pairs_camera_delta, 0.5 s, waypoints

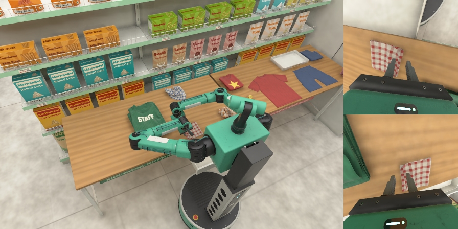R 71 68 1847, 22 57 79, 87 -48 10, 30. L 121 154 1782, 17 48 86, -89 44 -7, 30. Base. Camera 2359, 4 -63 -77

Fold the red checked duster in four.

R: position x=+1 y=+0 z=+1 | L: position x=+2 y=-1 z=+1 | base forward=+0 left=+0 turn_left=+0.0
